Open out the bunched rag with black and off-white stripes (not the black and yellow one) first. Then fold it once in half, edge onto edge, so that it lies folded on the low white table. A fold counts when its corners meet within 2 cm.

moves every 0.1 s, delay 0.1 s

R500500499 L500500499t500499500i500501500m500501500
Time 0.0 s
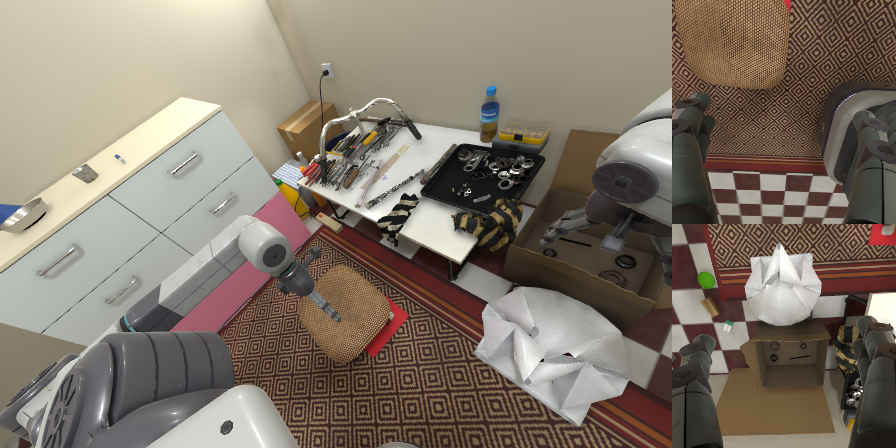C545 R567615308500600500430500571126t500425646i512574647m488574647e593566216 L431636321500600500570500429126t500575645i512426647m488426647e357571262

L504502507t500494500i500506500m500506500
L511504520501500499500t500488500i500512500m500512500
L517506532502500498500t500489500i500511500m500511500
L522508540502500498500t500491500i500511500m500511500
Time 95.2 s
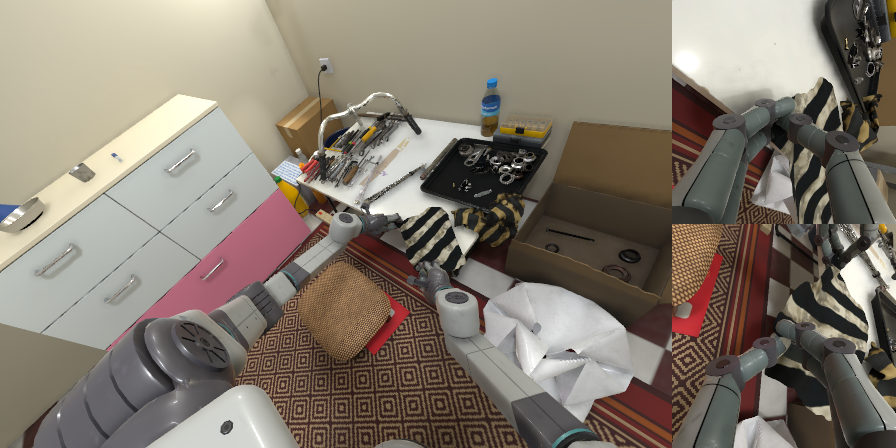C545 R496685350477557579550437560000t500496645i512501647m488506645e534610222 L486685402569562538571431485000t500501644i512502645m488497648e407611303

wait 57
Le499496505
Le495490510
L500499500e494486513
Le495486512
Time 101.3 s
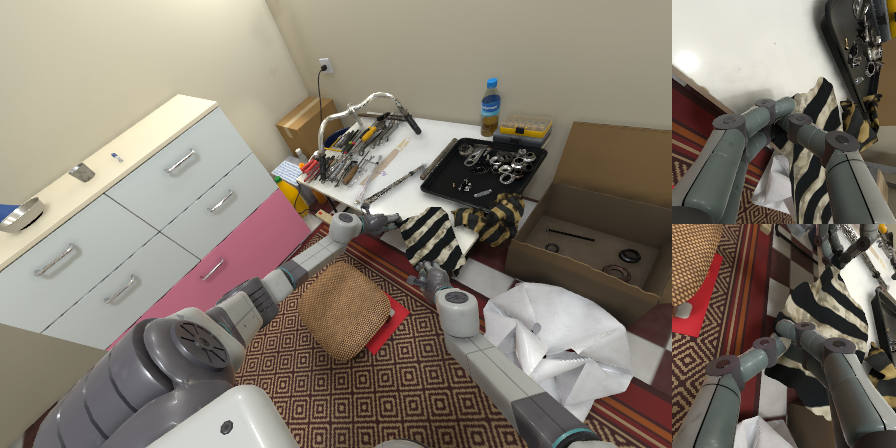C545 R496685350477557579550437560000t500496645i512501647m488506645e534610222 L486685402569562538571431485000t500501644i512502645m488497648e406609305

Le496487512
L500500499e496488511
Lm500512494e497488511
R500500499 L500500499t500491496e498488510
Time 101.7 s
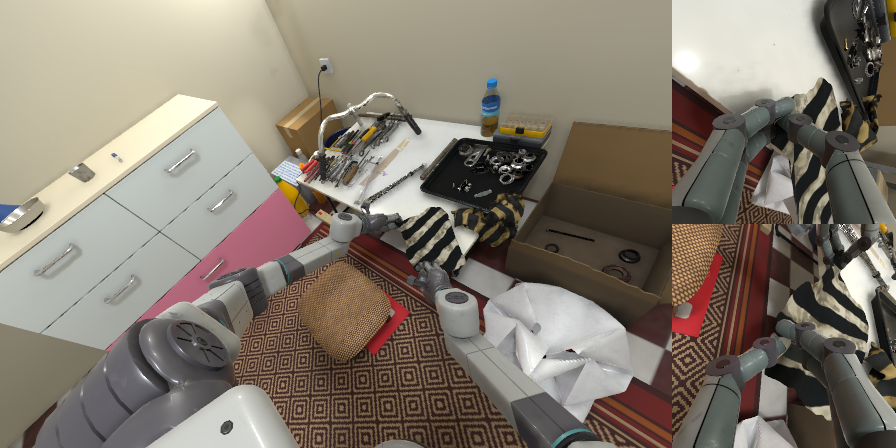C545 R496685350477557579550437560000t500496645i512501647m488506645e534610222 L486685402569562538571431485000t500501644i512502645m488496648e403603309

Lt500492496e499488510
Le499489509
Le500490509
Lt500491496e500490509
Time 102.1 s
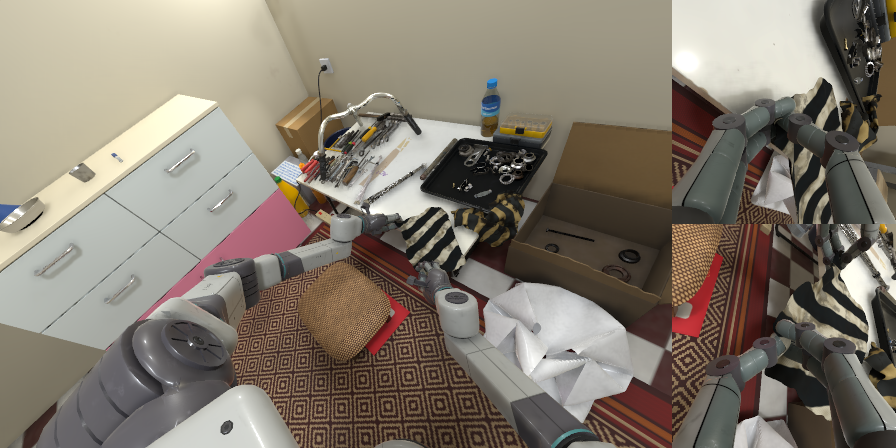C545 R496685350477557579550437560000t500496645i512501647m488506645e534610222 L486685402569562538571431485000t500501644i512502645m488496648e402598313

R500499499 Lt500492496m500511494e501490508
R500496499499502503500 L503498499500499503500
R501493499498505506500 L505494500500498505500
R502492499498506507500 L507492500500497506500
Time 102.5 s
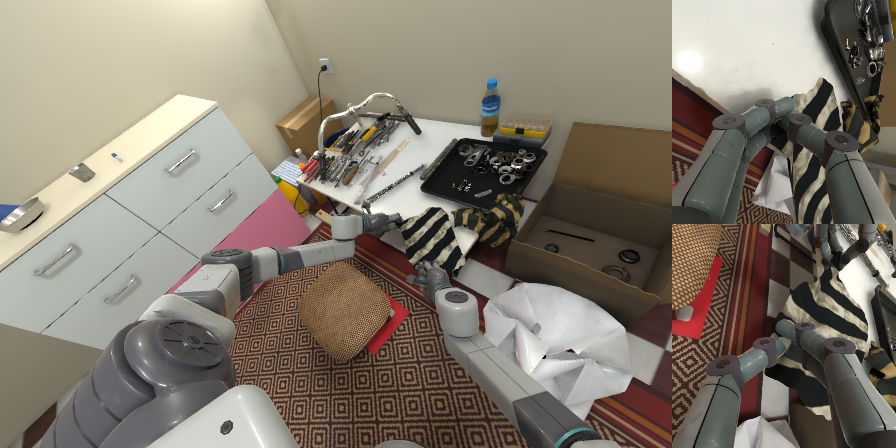C545 R496684350477558579553440560000t500496645i512501647m488506645e535610223 L487685403567564539573433485000t500501644i512502645m488496648e401594317

R501491500498506508500 L507492499500497507500m500512494
R501491500498505508500 L507493500500497507500
R502491499498505508500e511497502 L506493500500497506500t500491496i500506498
R503492500498506508500e510497502 L507494499500497506500t500491495i500506497
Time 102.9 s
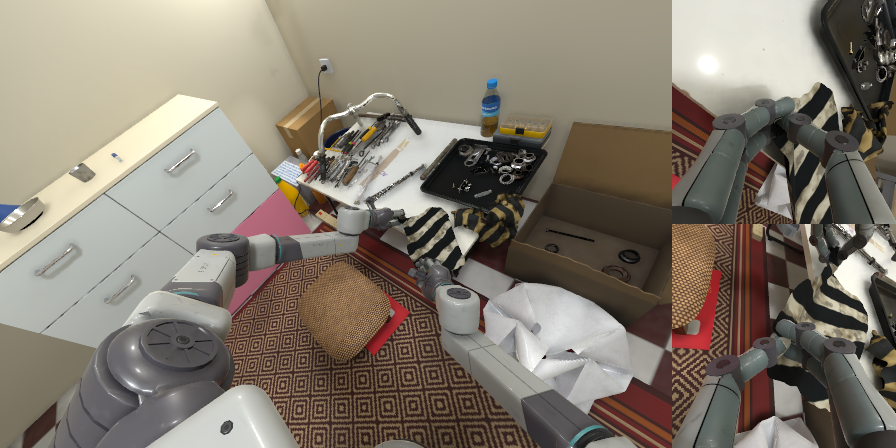C545 R497680350477558579565449556000t500496645i512501647m488505645e540609222 L490682403558570542579440489000t500501644i512502645m488496648e402587322

R503492500498506508500 L506494500500497507500m500513494
R504494500498506508500 L506494500500497507500t500490495i500507497
R505494501498506507500 L505495501500497507500m500514493
R506495501498506508500 L506497500500497506500t500489494i500507497
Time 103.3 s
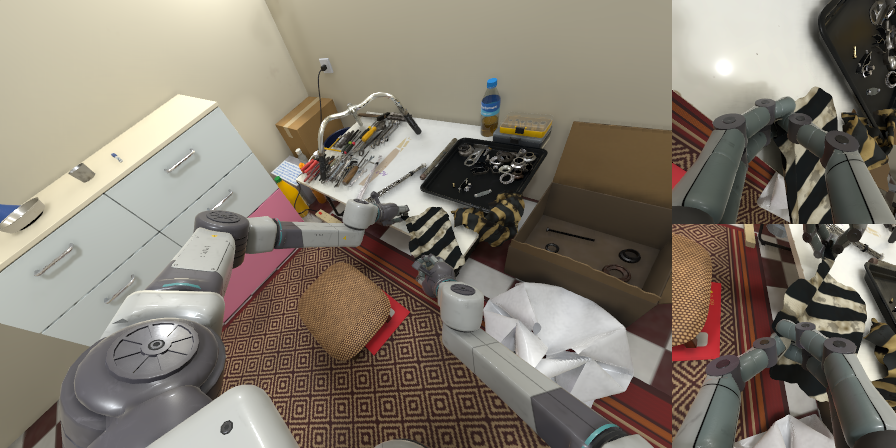C545 R498677351478558579575459552000t500496645i512501647m488505645e544608222 L492679403549575544585448493000t500501644i512502645m488496648e405578328

R508496501498505508500 L506497500500498506500
R507497500498505507500 L507497499500498507500i500508496m500515492
R507496501498506508500 L508496500500497507500t500488493
R507497501498506508500 L506497500500496507500t500487493i500509496m500516492
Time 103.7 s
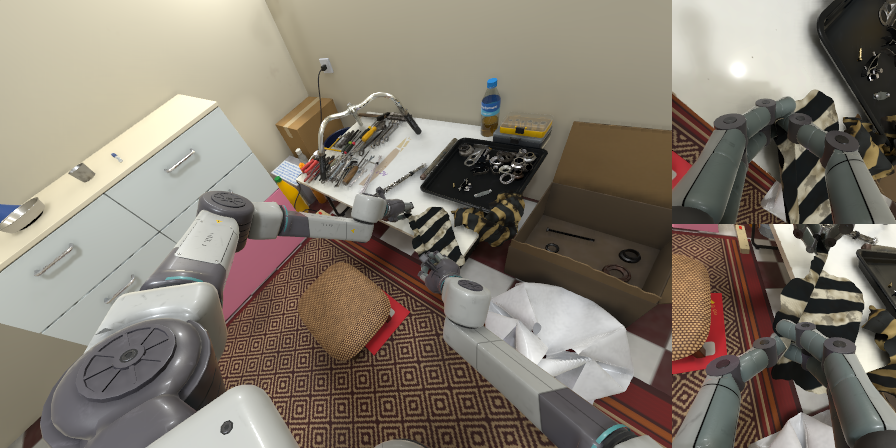C545 R502675351477558579583470546000t500496645i512501647m488505645e546608222 L495678404540579546590456496000t500501644i512502645m488497648e411571333

R508497501498506508500 L507498499500497507500t500486492i500509495
R508497501498506508500 L507498500500497507500
R508498500498506507500 L507498500500497506500i500509495m500517491
R508499501498506507500 L507498500500497506500t500485491
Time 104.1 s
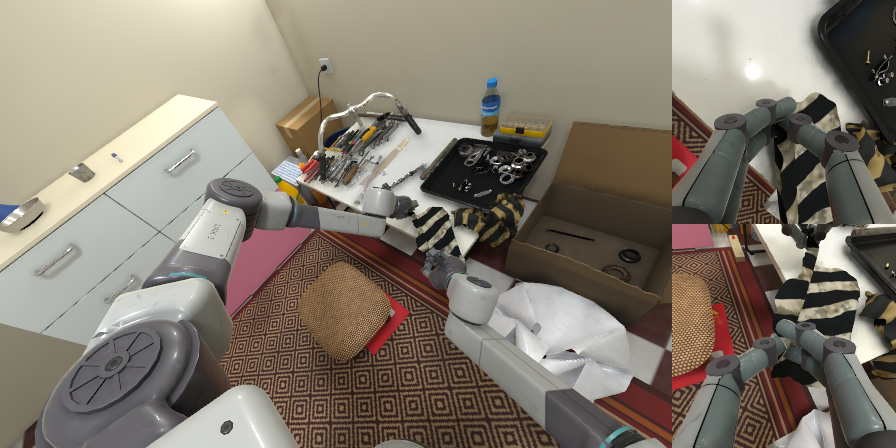C545 R505674352477558579590482539000t500497645i512501647m488504645e547609221 L497677405530583547594466501000t500501644i512503645m488497648e417568335

R508500501498505508500 L507499500500497507500i500510495e515503503
R508500501499505508500 L508499501500497507500t500484491e516504502
R509500501498506508500 L508501500500497506500m500518490e519503502
R508500501498506508500 L508499501501496506500t500484490i500511494e520501503
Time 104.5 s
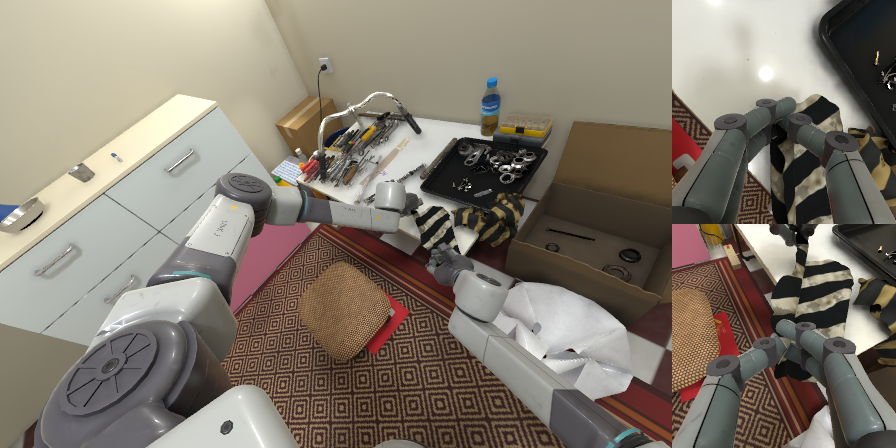C545 R508674353477557579595494532000t500497645i512501647m488504645e548609220 L500677405520585548597474505000t500501644i512503645m488497648e422568337

R508500501498506508500 L507500500500496507500t500483490
R508503500498506508500 L507502500500497507500
R508500501498506507500 L508499501500497506500m500519490
R507501501498506507500e500495504 L507501500500496506500t500482489i500512493
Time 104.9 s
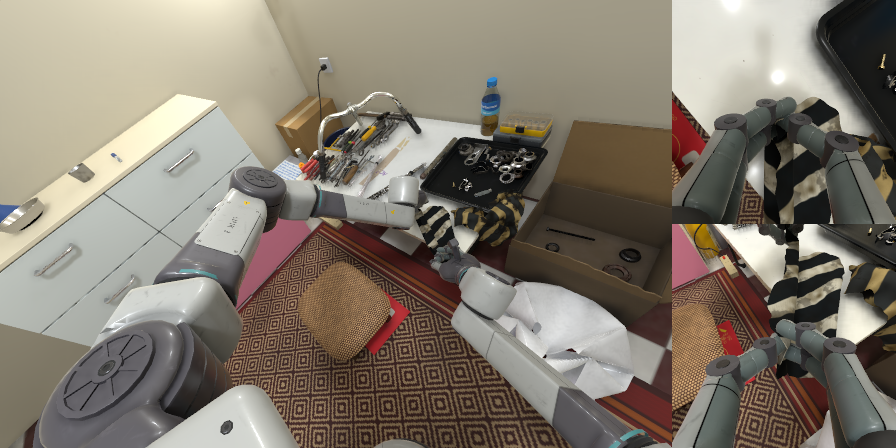C545 R512674354477557579597506523000t500497645i512501647m488504645e548610220 L503677406509587549598484510000t500501644i512503645m488497648e430568338

R507502501498506508500e500495504 L507501500500497506500m500519489
R508503501498506508500e498497503 L507502501500497507500
R507504500498506508500e497499502 L507503501501496507500
R507504500498505508500e497499502 L507503500501496506500
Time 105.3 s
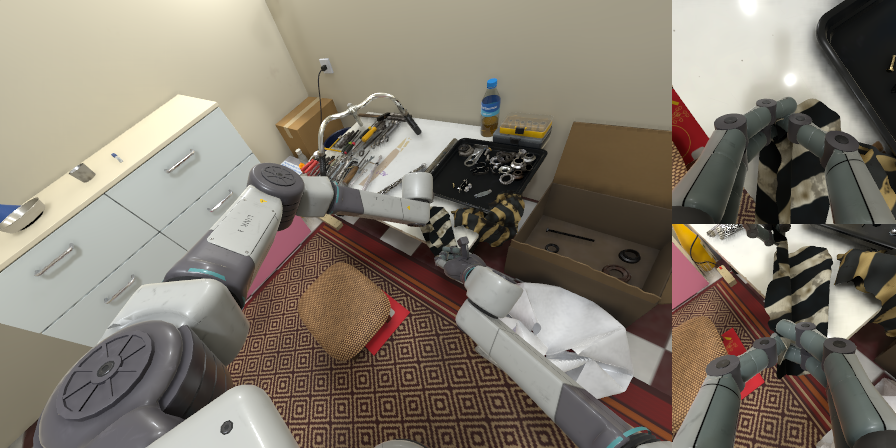C545 R516675355478557579597518514000t500497645i512501647m488504645e548609221 L506678406499587549599493515000t500501644i512503645m488497648e439569338

R507504501498505508500e497499503 L506503499500497506500
R507504501498506508500e496498504 L506503500500497506500
R507505500498506508500 L507504501500497506500
R506505500498506508500 L506504500500496506500
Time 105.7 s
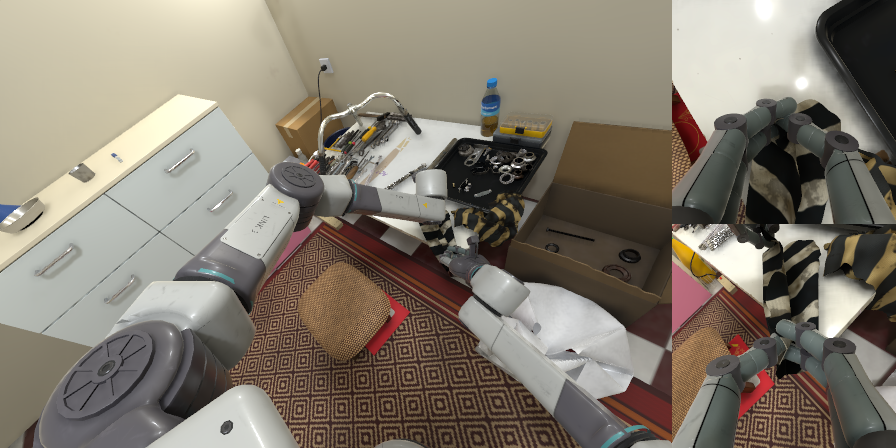C545 R519677355477557579595530505000t500497645i512501647m488504645e546609221 L508679407489587549598502520000t500501644i512503645m488497648e448571337

R506506501498506507500 L506504500500496506500
R506505501498506507500 L506505500501497507500
R506506500498506508500 L506505500501497506500
R506507500498505508500 L505506500500496506500
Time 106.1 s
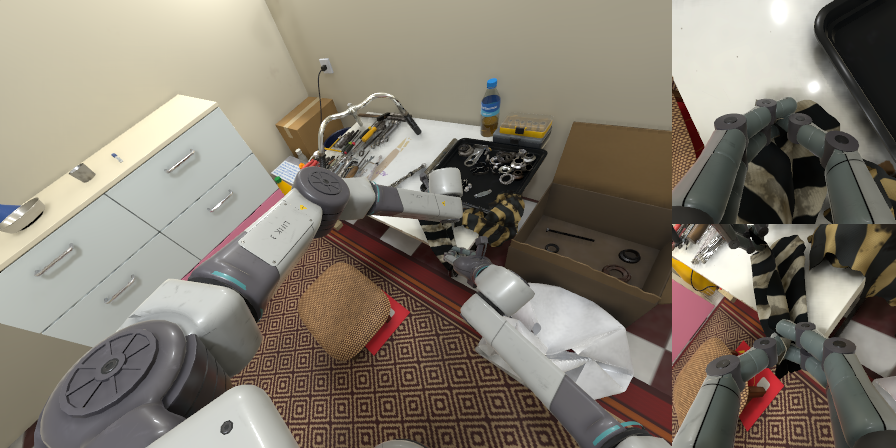C545 R521680356478557579591541496000t500497645i512501647m488504645e544609222 L511682407478585548596511525000t500501644i512503645m488497648e458576333

R506506500498505508500 L505506500500496506500
R505506500498506507500 L504507499500497506500
R504506499498505506500 L503505499501497505500
R502503499498503504500 L503502498501498503500
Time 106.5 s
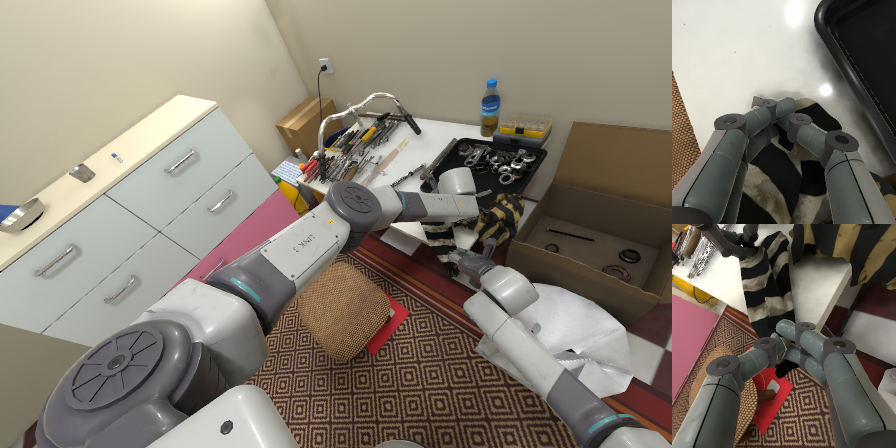C545 R524683357478557579585551487000t500497645i512501647m488504645e542607224 L513685408468583546593519530000t500501644i512503645m488497648e470583326

hold
Lt500483490i500510494m500518490
Lt500489494i500506497m500513493
Lt500492496i500503499m500511495
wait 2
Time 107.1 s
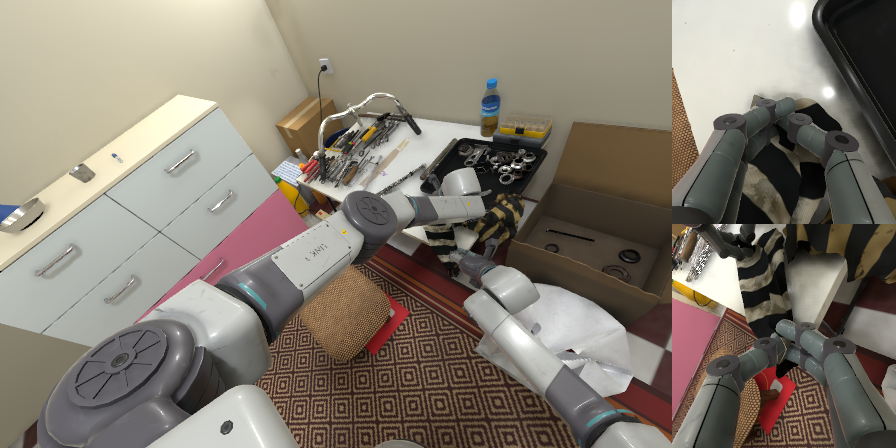C545 R524683357478558578584553485000t500497645i512501647m488504645e541606225 L514685408466582546593520531000t500501645i512502645m488497648e476586322

R500499498 Lt500492496
Lt500490495i500506497m500513494
Lt500488494i500508496m500514493
Lt500487492i500509495m500515492
Lt500485491i500510494m500517491
Lt500483490i500511494m500518490
Lt500482489i500512493m500519489
L499498498
L499496498
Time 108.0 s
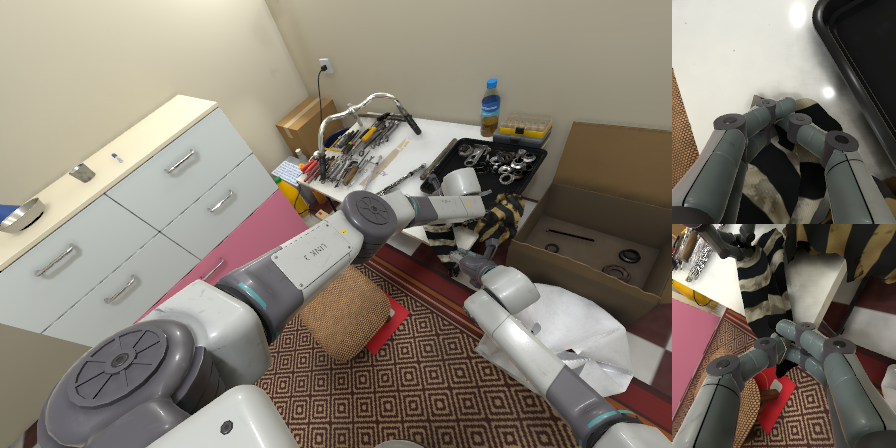C545 R524683357478558578584553485000t500497645i512501647m488504645e541606225 L513685408466582546593520531000t500501644i512503644m488497648e475586322

L500495499t500483490i500511494m500518490
L502495499500502498500t500489494i500506497m500513493e497492506
R499499499t500517490i500485492m500492496 L503498497500503497500t500492495i500504498m500511494
R499499499501500500500t500505496i500497496m500501499 L500498498500501498500t500502499i500494501m500501497
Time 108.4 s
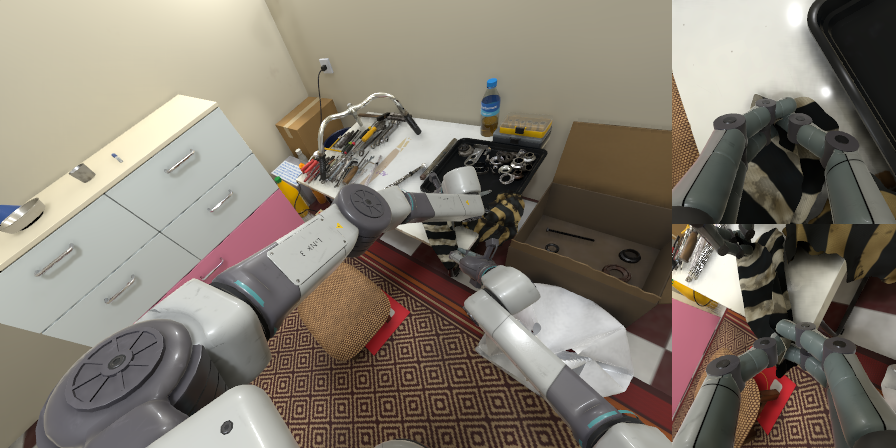C545 R524683357478558578584553485000t500497645i512501647m488504645e541606225 L514684408469583547594519529000t500501644i512502645m488497648e474584324

Rt500489500i500512499m500512501 Lt500515501i500483502m500489499
Rt500482501i500518500m500516502 Lt500520502i500479502m500483499
Rt500480502i500519501m500516503 Lt500522503i500480503m500482500
Rt500489501i500511500m500508501 Lt500512501m500489500
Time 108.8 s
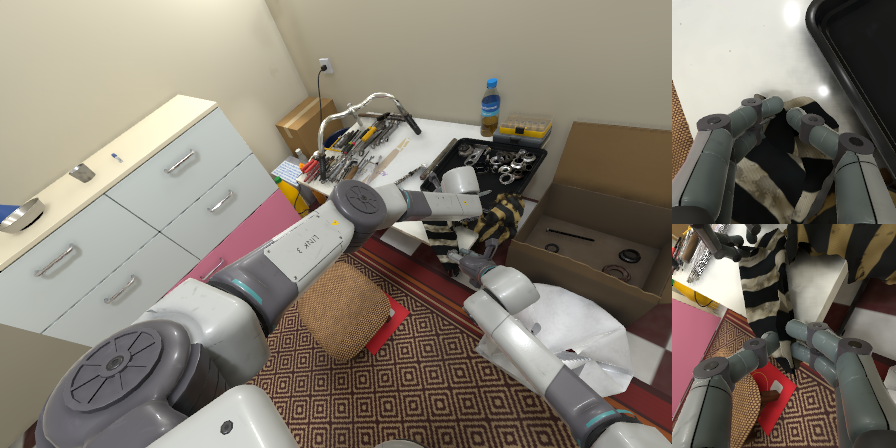C545 R524683357478557579584553485013t500485645i512513646m488515646e541606225 L515684408470583547594518529012t500515645i512487646m488486646e472582326

Rt500497500i500504500 Lt500503500m500496500
hold
R500499496 L501497498500501499500m500501500
R502495492 L503493497500503496500
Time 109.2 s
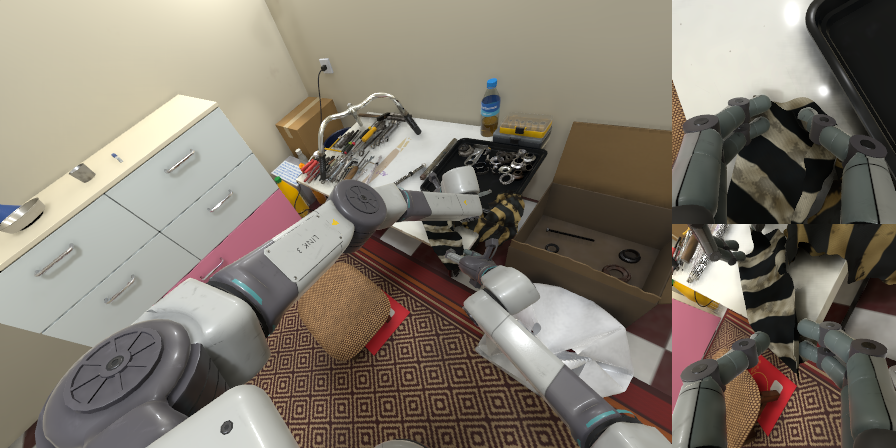C545 R524683357478557579584553485025t500478645i512521646m488520646e541606225 L515684408470583547594518529025t500522646i512480647m488479646e472582326

R504491488 L504489497501504493500
R505490487 L504487496500504492500
R504490488 L503487495499505492500
R504490488 L502487496499505491500
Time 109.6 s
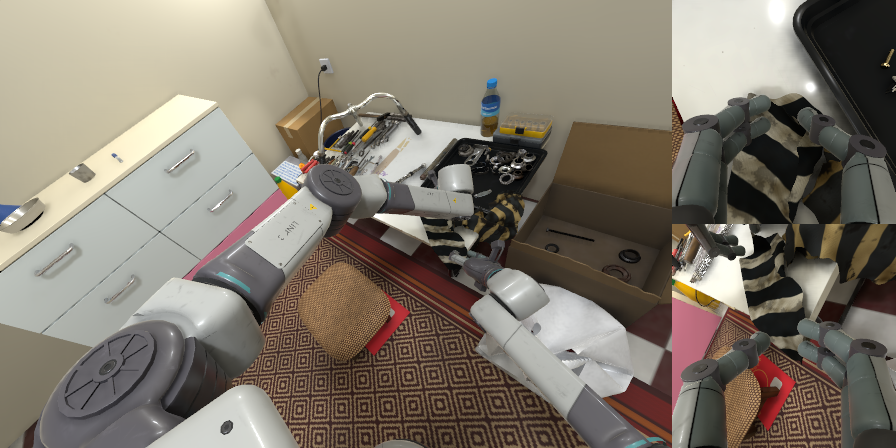C545 R526680353478557579584553485025t500478645i512521646m488520646e547611218 L517679407481585548597508523025t500522646i512480647m488480646e464575332

R504489488 L501487496499505491500
R503489488e517502489 L501487495499504491500
R502490489501499499500e517501490 L499487495498504492500
R503490489501497497500e515501490 L498486496498504492500
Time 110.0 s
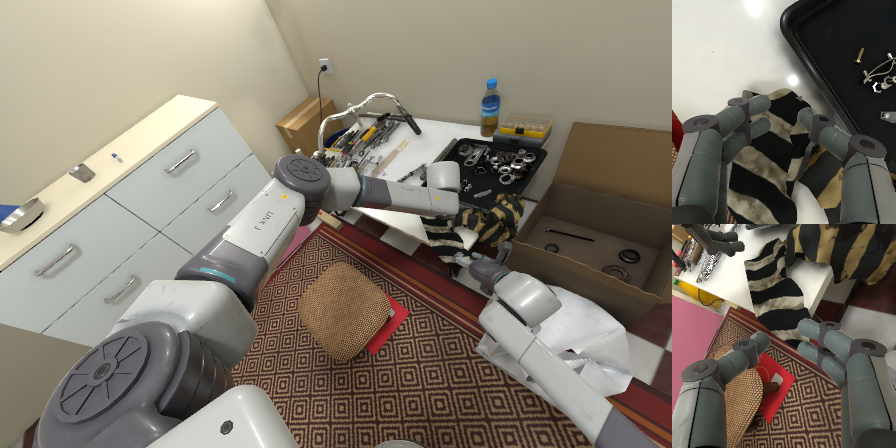C545 R528675348478557579584552485025t500478645i512521646m488520646e554614212 L518674405496588548599496517025t500522646i512480647m488480646e452569337

R501490489501496495500e514501490 L497487496498504492500
R501488489502495493500 L496487496497503493500
R501489488503494493500 L496487495497503494500
R502489488503494492500 L496487495497503493500
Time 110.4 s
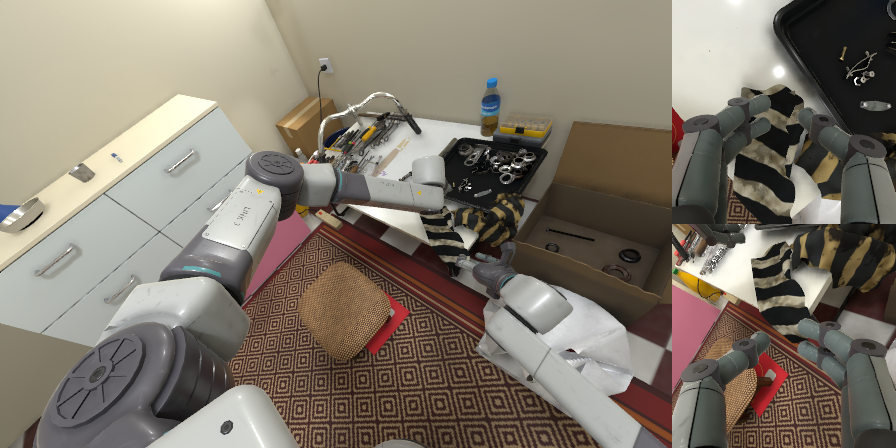C545 R529670343478557579589545492025t500478645i512521646m488520646e560615207 L517668403508589544598486512025t500522646i512480647m488480646e441564339

R501489489503495493500 L496487496497503493500
R501490491502495493500 L496488497498502494500
R501493492501496495500 L497491496498502496500
L498496497499501498500
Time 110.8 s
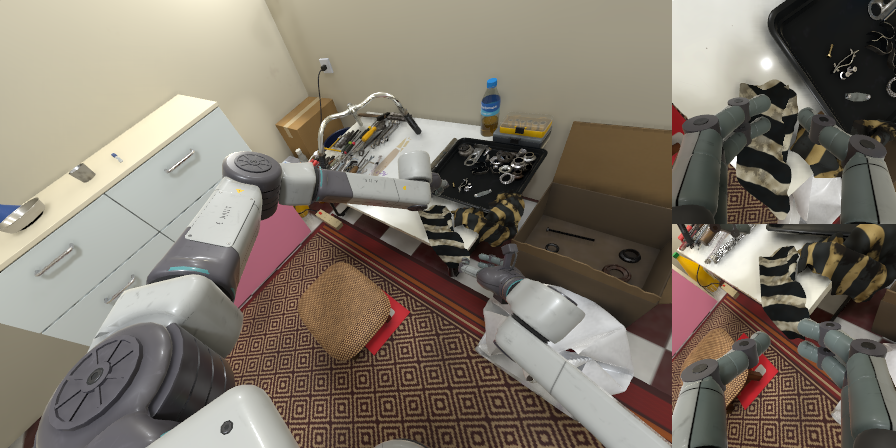C545 R529665339478557579593536500025t500478645i512521646m488520646e566614202 L516663402518590541597477509025t500522646i512480647m488480646e432561340

hold
R500500500501500500500
hold
hold
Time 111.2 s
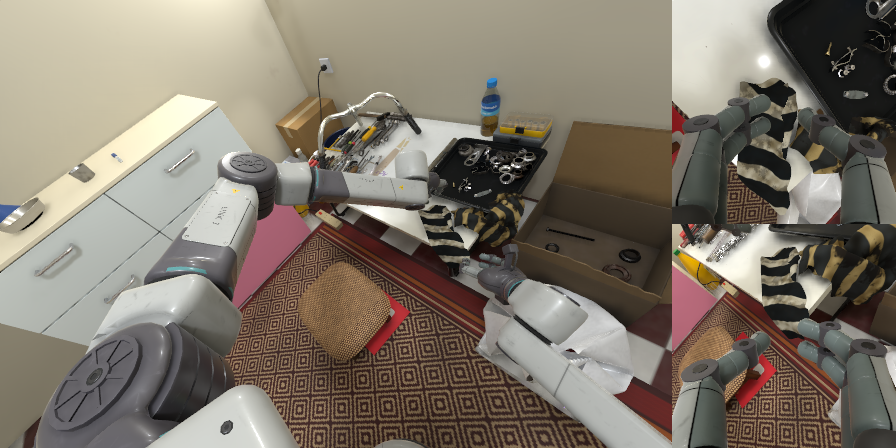C545 R529665339478557579594535501025t500478645i512521646m488520646e567614202 L515662401519590540597476509025t500522646i512480647m488480646e430560339

L502502499498497498500t500505500i500495500m500495500
L503505498495494496500t500510500i500490500m500489500
L502506498494492495500t500515500i500485500m500485500e508501500
L502506498494492494500t500513500i500486500m500486500
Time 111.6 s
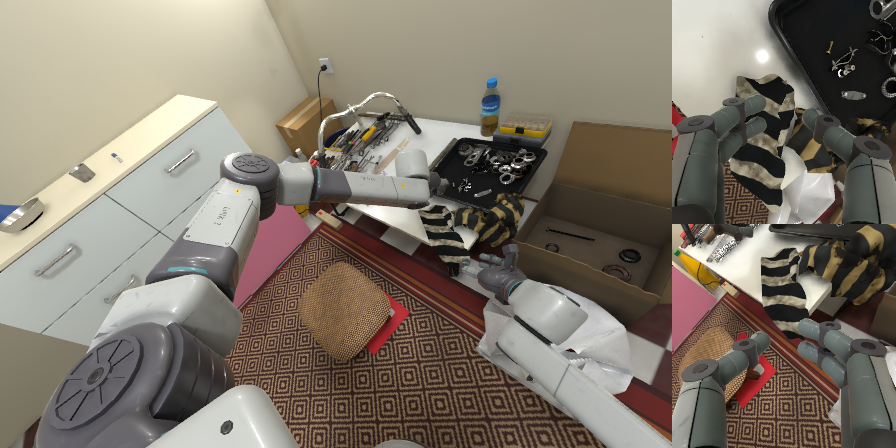C545 R529665339478557579594535501025t500478645i512521646m488520646e567614201 L516664401520591537595473515038t500528646i512473647m488473646e431561339

R499500499 L503506498494492494500
L502507498494492495500
L503506498494492494500
L503506498494492494500
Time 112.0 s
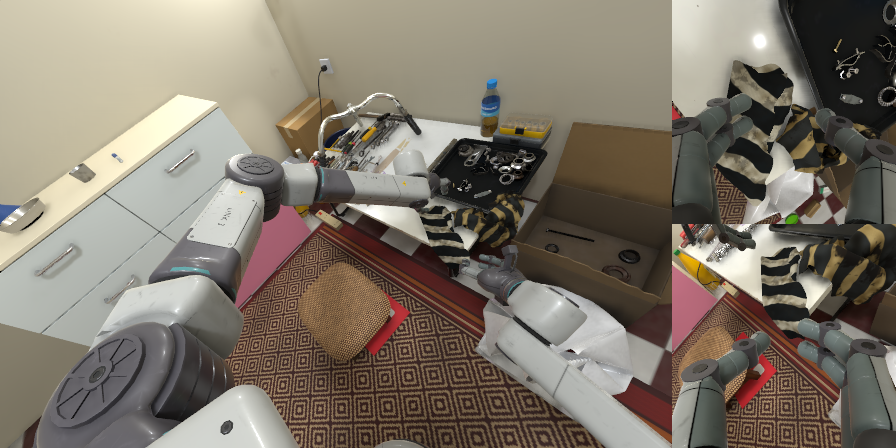C545 R529666339478557579594535501025t500478645i512521646m488520646e567614202 L518667401524592531590467529059t500539646i512462647m488462646e433562339

L502507498494492495500
L503506498494492495500
L503505498494492494500
L502507497494493494500
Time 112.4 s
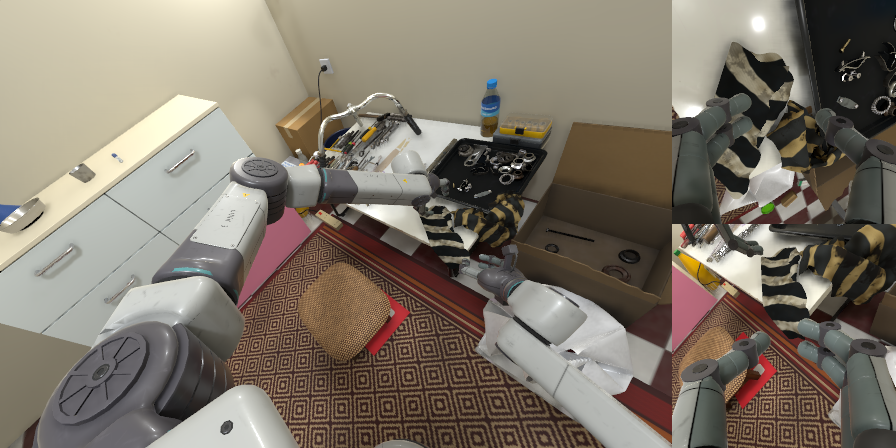C545 R529665339478557579594535501025t500478645i512521646m488520646e567614202 L519670400528592526582463543060t500539646i512462647m488462646e434564339

L501512498495494496500
L501517499497495497500
L500521498
L500521498
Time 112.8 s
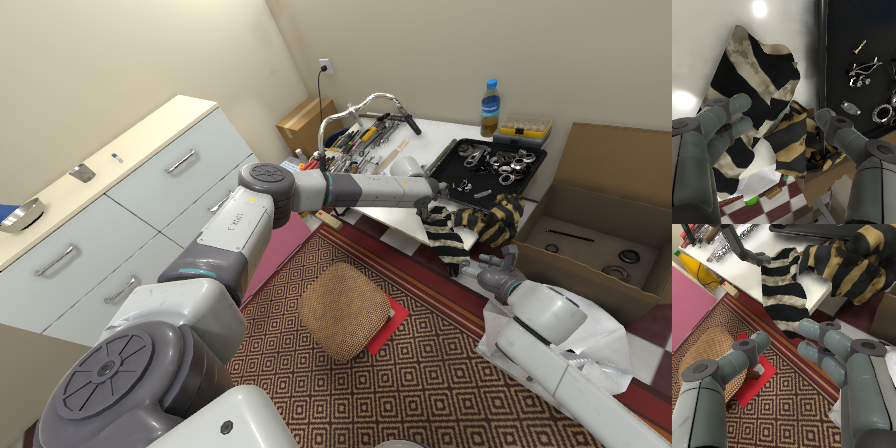C545 R529665339478557579594535501025t500478645i512521646m488520646e567614202 L520676400531592522576461553060t500539646i512462647m488462646e436568338

L500513499500500500500
hold
hold
hold
L500500499
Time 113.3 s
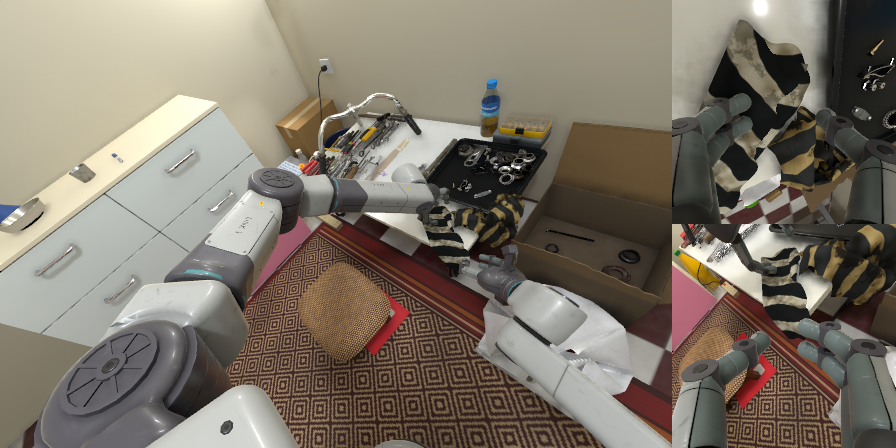C545 R529665339478557579594535501025t500478645i512521646m488520646e567614202 L520680399532592522576461553060t500539646i512462647m488462646e438571338

L500504499
L500507499
L500508499
L500507499
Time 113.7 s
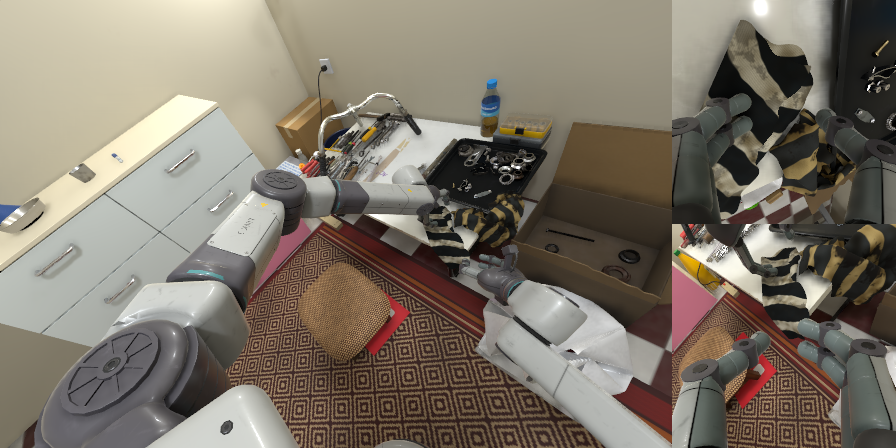C545 R529665339478557579594535501025t500478645i512521646m488520646e567614202 L520683400532592522576461553060t500539646i512462647m488462646e439572337

L500505499
L499505498i500499500
L499504498
hold
Li500497501m500498501
